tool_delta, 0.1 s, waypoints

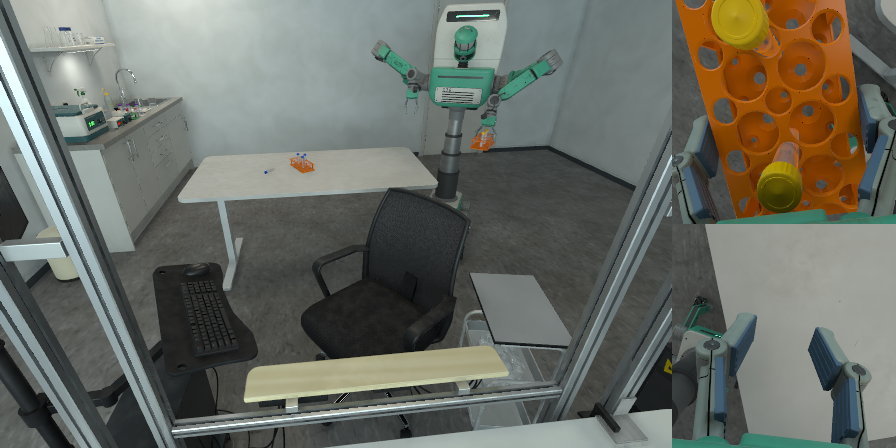R 457 471 2267, -7 95 -31, -97 0 24, 44. L 850 590 2036, -21 93 -31, -83 0 56, 97. Base. Camera 1607, -1 49 87, 100 2 0

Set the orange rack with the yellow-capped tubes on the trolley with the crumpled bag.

R500500500500500500500 L500500500500500500490 B617566482
